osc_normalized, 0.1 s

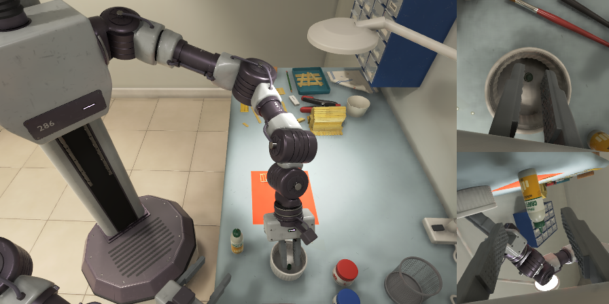R 570 72 71, -24 94 -26, -97 -25 0, 63. L 676 221 38, 42 -29 -86, -56 -83 0, 20. Camera 798 -53 739, -53 43 -73, 66 75 -4

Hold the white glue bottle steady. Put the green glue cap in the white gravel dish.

[0.000, 0.000, 0.000, 0.000, 0.000, 0.000, -0.22, 0.003, -0.003, 0.106, 0.000, 0.000, 0.000, 0.61]
